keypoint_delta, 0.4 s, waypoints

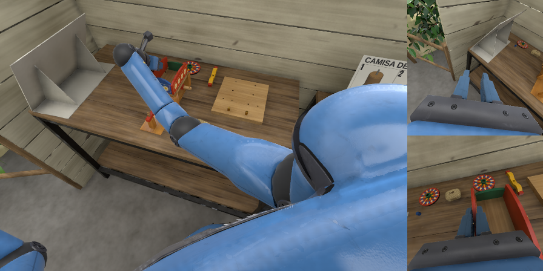R -197 478 708, 24 64 73, 95 0 -31, 11. L -614 359 242, -31 58 76, 93 0 38, 28. Base. Head -32 55. Camera 633, 0 82 57, 100 0 0

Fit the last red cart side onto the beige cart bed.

R501508500509501496488501503 L501500501498500498498500497 B500500500
